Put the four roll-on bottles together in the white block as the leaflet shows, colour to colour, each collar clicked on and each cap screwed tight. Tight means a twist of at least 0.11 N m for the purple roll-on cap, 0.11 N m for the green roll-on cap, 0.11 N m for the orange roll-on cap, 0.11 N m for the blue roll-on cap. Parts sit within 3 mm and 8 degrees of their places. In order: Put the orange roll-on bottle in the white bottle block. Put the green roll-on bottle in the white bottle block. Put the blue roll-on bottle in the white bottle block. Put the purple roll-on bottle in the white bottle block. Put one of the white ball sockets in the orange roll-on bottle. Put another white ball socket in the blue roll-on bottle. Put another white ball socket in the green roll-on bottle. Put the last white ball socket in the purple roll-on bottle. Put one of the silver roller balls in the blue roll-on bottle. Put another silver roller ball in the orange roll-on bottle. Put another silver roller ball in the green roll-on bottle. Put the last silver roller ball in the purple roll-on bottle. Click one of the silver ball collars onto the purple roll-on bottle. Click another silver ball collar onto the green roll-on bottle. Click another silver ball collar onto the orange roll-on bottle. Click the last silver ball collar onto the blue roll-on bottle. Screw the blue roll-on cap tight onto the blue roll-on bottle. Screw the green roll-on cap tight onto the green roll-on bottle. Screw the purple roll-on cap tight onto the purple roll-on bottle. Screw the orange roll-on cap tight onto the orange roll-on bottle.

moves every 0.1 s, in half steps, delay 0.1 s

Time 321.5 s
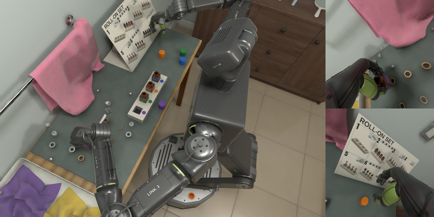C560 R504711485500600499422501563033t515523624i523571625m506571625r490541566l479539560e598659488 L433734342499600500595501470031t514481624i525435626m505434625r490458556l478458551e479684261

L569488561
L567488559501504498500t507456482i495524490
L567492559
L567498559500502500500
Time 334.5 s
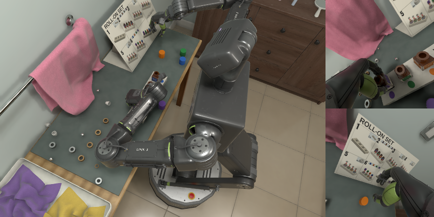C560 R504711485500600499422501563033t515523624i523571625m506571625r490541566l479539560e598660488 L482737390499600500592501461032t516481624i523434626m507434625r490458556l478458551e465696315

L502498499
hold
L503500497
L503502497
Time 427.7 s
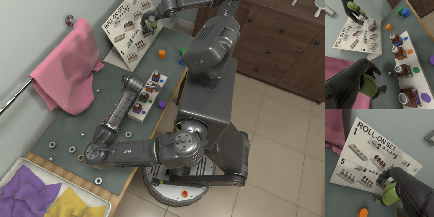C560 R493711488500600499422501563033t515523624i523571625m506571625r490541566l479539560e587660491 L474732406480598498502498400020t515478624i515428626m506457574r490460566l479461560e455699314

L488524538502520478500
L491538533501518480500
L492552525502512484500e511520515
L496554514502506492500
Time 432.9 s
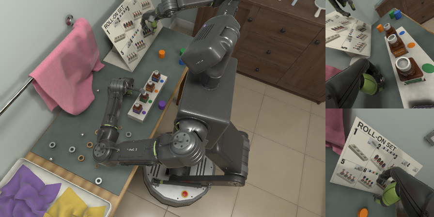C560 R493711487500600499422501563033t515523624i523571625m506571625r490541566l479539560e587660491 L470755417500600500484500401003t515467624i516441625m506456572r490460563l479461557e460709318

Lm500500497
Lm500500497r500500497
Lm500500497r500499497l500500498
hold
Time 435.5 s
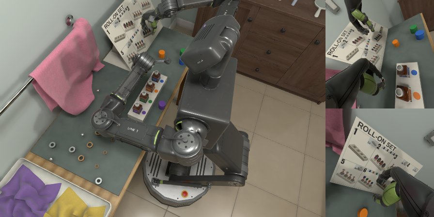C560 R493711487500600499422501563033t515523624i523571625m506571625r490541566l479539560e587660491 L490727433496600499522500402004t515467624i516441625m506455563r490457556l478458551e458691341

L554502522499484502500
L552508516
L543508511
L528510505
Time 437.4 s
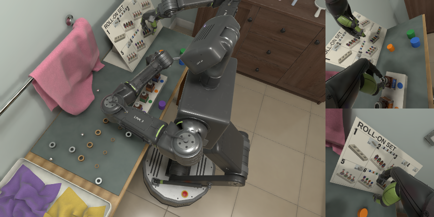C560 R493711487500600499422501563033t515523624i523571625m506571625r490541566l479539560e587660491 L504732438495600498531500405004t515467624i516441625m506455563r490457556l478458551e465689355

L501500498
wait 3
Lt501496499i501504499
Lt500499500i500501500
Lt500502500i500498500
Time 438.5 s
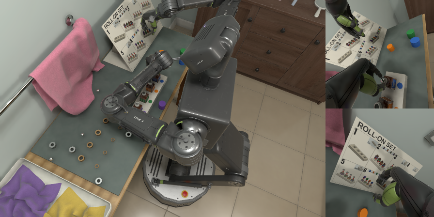C560 R493711487500600499422501563033t515523624i523571625m506571625r490541566l479539560e587660491 L504732438495600498531500405011t515471624i515436626m506455563r490457556l478458551e465689355

Lm500500506r500501503l501502506
Lm500500506r500499505
Lm500500502r500501505l500500503
Lm500500502r500501505l500500502
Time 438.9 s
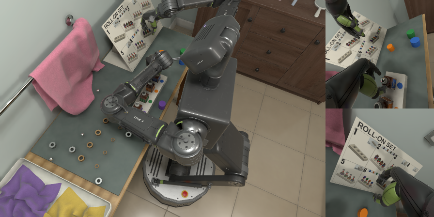C560 R493711487500600499422501563033t515523624i523571625m506571625r490541566l479539560e587660491 L504732438495600498531500405020t515478624i515428626m507456570r490459561l478461557e465689355

Lm500500502
Lm500500502
Lm500500502
L501496498m500500502l501500501
L502490499
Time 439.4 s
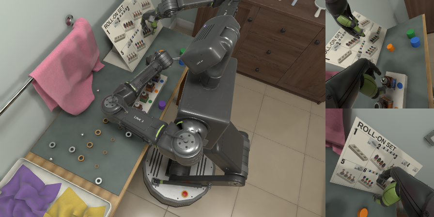C560 R493711487500600499422501563033t515523624i523571625m506571625r490541566l479539560e587660491 L504732438495600498531500405021t515478624i515428626m507457573r490460566l478461559e465689355

L503482497
L501474496
L501472498
L501478498
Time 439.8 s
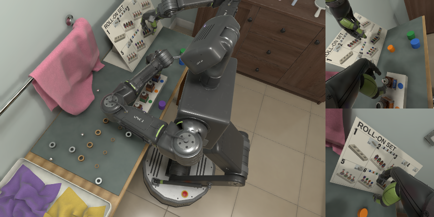C560 R493711487500600499422501563033t515523624i523571625m506571625r490541566l479539560e587660491 L504729438495600498531500405020t515478624i515428626m507457574r490460566l479461560e465688356

L501486498
hold
hold
hold
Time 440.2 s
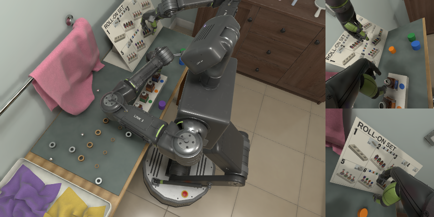C560 R493711487500600499422501563033t515523624i523571625m506571625r490541566l479539560e587660491 L504726438495600498531500405020t515478624i515428626m507457574r490460566l479461560e465686356

L493498494501502502500
L484496492500504506500
L471492486501510511500
L457490483502514515500
L448490476501518519500
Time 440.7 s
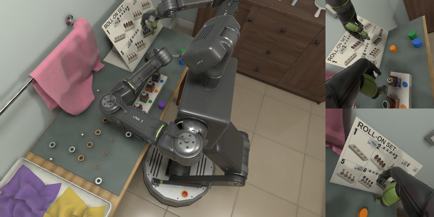C560 R493711488500600499422501563033t515523624i523571625m506571625r490541566l479539560e587660491 L500725437490600499527502404020t515478624i515428626m507457574r490460566l479461560e463685354

L443490473501520521500
L441490472502522523500
L439490474502522523500e476474450
L439492474502522523500
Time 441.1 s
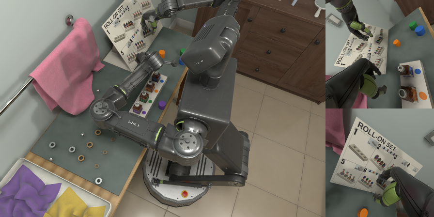C560 R493711487500600499422501563033t515523624i523571625m506571625r490541566l479539560e587660491 L488723432475597503512506401020t515478624i515428626m507457574r490460566l479461560e457682344

L438494476502522523500
L437502473501522521500
L437508471501520521500
L439518472503520521500
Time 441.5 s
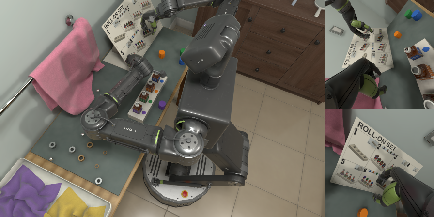C560 R493711487500600499422501563033t515523624i523571625m506571625r490541566l479539560e587659491 L473723427460591509494507400020t515478624i515428626m507457574r490460566l479461560e453677332

L441524474503520519500
L441530472501518519500
L441530472501518519500
L441528474501518519500
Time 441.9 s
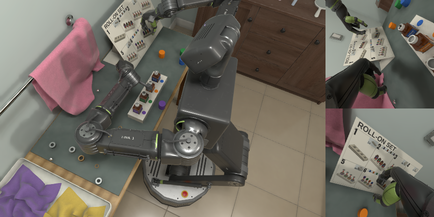C560 R493711487500600499422501563033t515523624i523571625m506571625r490541566l479539560e587659491 L459728422448584517478506403020t515478624i515428626m507457574r490460566l479461560e451679320

L443528475503518521500e498500460
L443530475503518519500
L441532474501518519500
L447538482500514515500
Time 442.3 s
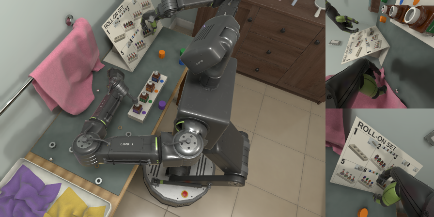C560 R493711487500600499422501563033t515523624i523571625m506571625r490541566l479539560e587660491 L446734417439575526464503407020t515478624i515428626m507457574r490460566l479461560e450679310

L455548488501510511500
L468550496
L482546499
L491532504
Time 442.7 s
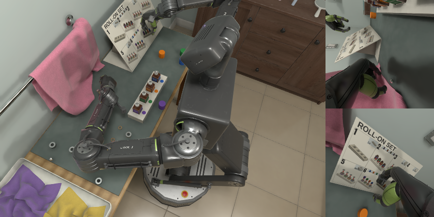C560 R493711487500600499422501563033t515523624i523571625m506571625r490541566l479539560e587660491 L436744415436570531457500410020t515478624i515428626m507457574r490460566l479461560e451684307

L495520503
hold
hold
hold
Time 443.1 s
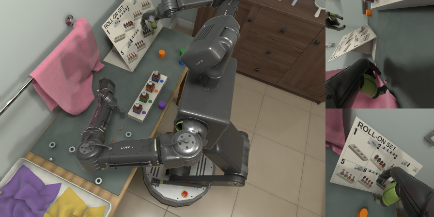C560 R493711488500600499422501563033t515523624i523571625m506571625r490541566l479539560e587660491 L434749416436570531457500410020t515478624i515428626m507457574r490460566l479461560e452688309

L501498498t500497500i501505499
L498502499t500493499i501509498m500500498r500500498l500500498
L497504503t500498500i500504500m500499500r500500499l500501500
L495504505t500495499i500505499m500500499r500500499l500500499
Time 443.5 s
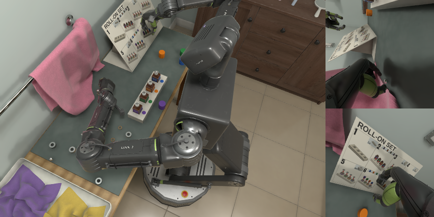C560 R493711487500600499422501563033t515523624i523571625m506571625r490541566l479539560e587660491 L434750416436570531457501410014t515474624i516434625m507457573r490460565l479461559e452688309

L493504504t499502501i499496501m500500501r500500501l500500501
L493504502
L495504503
L493504502t500501500
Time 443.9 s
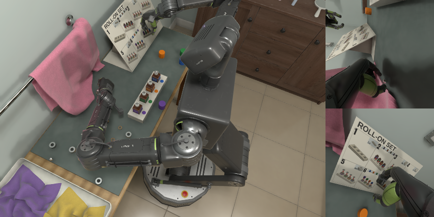C560 R493711488500600499422501563033t515523624i523571625m506571625r490541566l479539560e587660491 L432751417436570531457501410016t515475625i515432625m507457574r490460566l479461559e452688310

L495506503499502502500
L496506501
L496506501500500500500
L496506501
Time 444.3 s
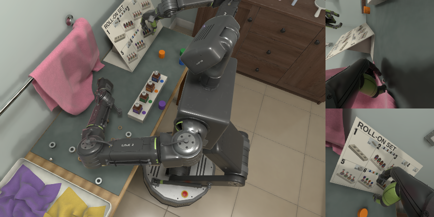C560 R493711487500600499422501563033t515523624i523571625m506571625r490541566l479539560e587660491 L431753418435569531456500410017t515475625i515431626m507457574r490460566l479461560e452689312

L495506503
L495506503
L498506501
L498502499
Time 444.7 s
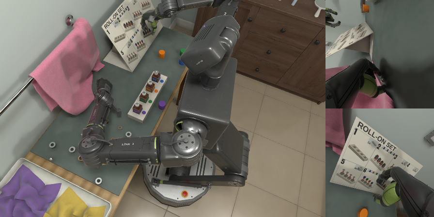C560 R493711487500600499422501563033t515523624i523571625m506571625r490541566l479539560e587660491 L429755419436570531456500410017t515475625i515431626m507457574r490460566l479461560e452689313

hold
L501498498
hold
Lt500497500i500503500
Lt500494500i500506500
hold
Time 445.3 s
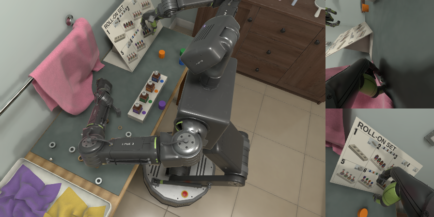C560 R493711487500600499422501563033t515523624i523571625m506571625r490541566l479539560e587660491 L429755419435570531456500410016t515475625i515432626m507457574r490460566l479461560e452690314

Lt501494500i501506500
Lt501495500i501506500
Lt501495500i501506500
Lt500495500i501507500
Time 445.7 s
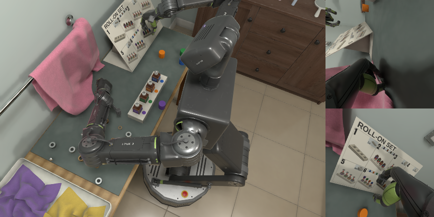C560 R493711487500600499422501563033t515523624i523571625m506571625r490541566l479539560e587660491 L429755419436570531456500410006t515468625i515438626m507457574r490460566l479461560e452690314

Lt500497499i500505499
Lt500493498i501508497m500500498r500500498l500500499
Lt501492497i502509496m500500497r500500497l501500497
Lt501494498i501506498
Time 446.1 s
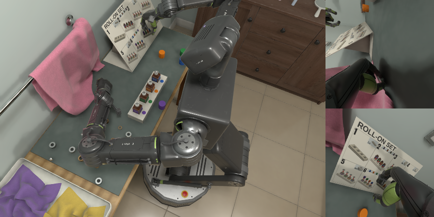C560 R493711487500600499422501563033t515523624i523571625m506571625r490541566l479539560e587660491 L429755419436570531456500410004t515467625i515440626m507457574r490460566l479461559e452690314

Lt501496498i501505498m500500497r500500497
Lm500500497l500500498
Lr500499498
Lt500495499l500499499
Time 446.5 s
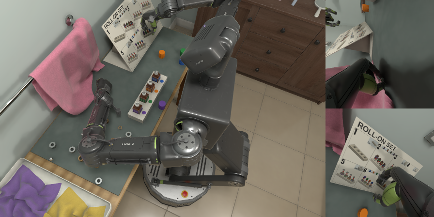C560 R493711487500600499422501563033t515523624i523571625m506571625r490541566l479539560e587660491 L429755419436570531456500410004t515467624i516440625m507456569r490460562l479461556e452690314

hold
hold
L503494497
L505490495
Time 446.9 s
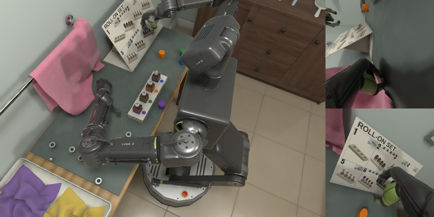C560 R493711487500600499422501563033t515523624i523571625m506571625r490541566l479539560e587660491 L429755419436570531456500410004t515467624i516440625m507457569r490459561l479460555e452690314

L505486495
L505482495
L508480494
L510482494
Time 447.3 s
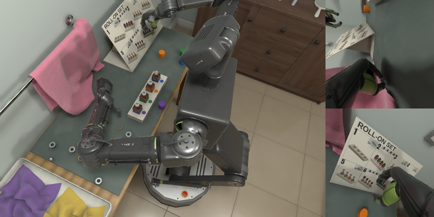C560 R493711487500600499422501563033t515523624i523571625m506571625r490541566l479539560e587660491 L430752419436570531456500410004t515467624i516440625m507457569r490459561l479460555e452689313

L507484496
L505488497
hold
hold
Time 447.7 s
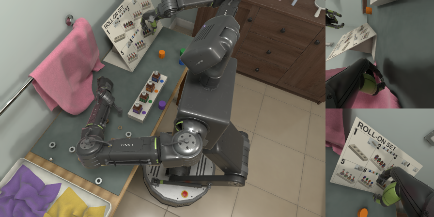C560 R493711487500600499422501563033t515523624i523571625m506571625r490541566l479539560e587660491 L431750418436570531456500410004t515467624i516440625m507457569r490459561l479460555e451687312

hold
L505492497
L509486496
L514472495
L519460492
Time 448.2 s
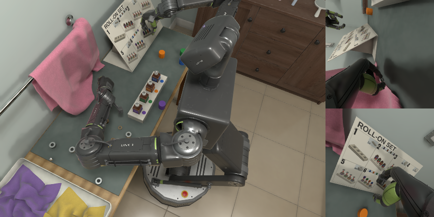C560 R493711487500600499422501563033t515523624i523571625m506571625r490541566l479539560e587660491 L433748418436570531456500410004t515467624i516440625m507457569r490459561l479460555e451686311

L525448490500498500500
L532446490501496496500
L541450494500490492500
L549460500500484485500e497482510
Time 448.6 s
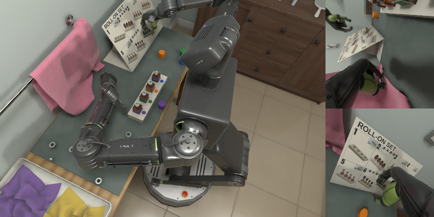C560 R493711487500600499422501563033t515523624i523571625m506571625r490541566l479539560e587660491 L438738416436571530459501409004t515467624i516440625m507457569r490459561l479460555e451681308

L552470505498482483500
L551478509499480481500
L551480509499478481500
L551478509497478479500
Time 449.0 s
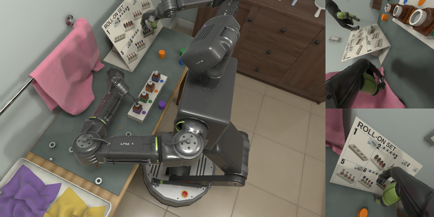C560 R493711488500600499422501563033t515523624i523571625m506571625r490541566l479539560e587660491 L449732418442579521472505404004t515467624i516440625m507457569r490459561l479460555e450679312

L551478509497478481500
L551476511499478481500
L551478511499478481500
L551478509499480481500
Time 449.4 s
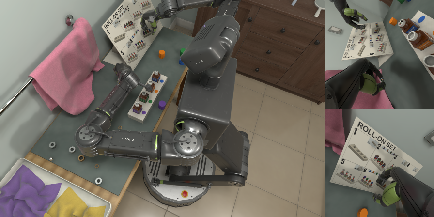C560 R493711488500600499422501563033t515523624i523571625m506571625r490541566l479539560e587660491 L461728420452587511490506401004t515467624i516440625m507457569r490459561l479460555e451680319

L554480508499480481500
L554480506499478481500
L557486504499478481500
L557494504499480481500e512504542
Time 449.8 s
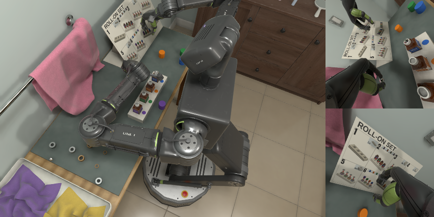C560 R493711487500600499422501563033t515523624i523571625m506571625r490541566l479539560e587660491 L473725422464593503507506400004t515467624i516440625m507457569r490459561l479460555e452680328

L559500503498482483500
L562504502500482484500
L560510499500482484500t501495499i500504499
L558510499498484485500
